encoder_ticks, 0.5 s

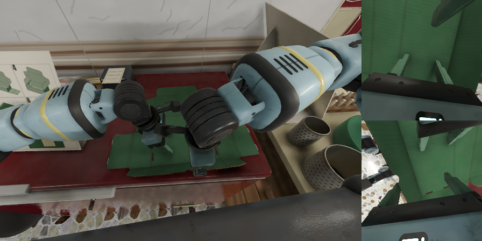R joints 131 26 -100 132 83 -83 19, 370 -75 58, 19 -1 -98, 98 -5 19, 110. L joints 109 26 -86 110 83 -73 -12, 439 -2 17, -2 -35 -94, -100 8 -1, 64. Torso joints 357. Base. Head -8 52. Camera 204 -11 429, 61 -9 -79, -14 -99 0
3536,2346,907,3549,2991,1100,2268,110,3283,2346,1073,3297,2998,1223,1907,64,357,0,0,2048,1956,2640

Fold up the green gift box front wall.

3524,2370,922,3430,3094,1117,2123,110,3272,2344,1062,3298,2985,1228,1906,65,357,0,0,2048,1955,2640
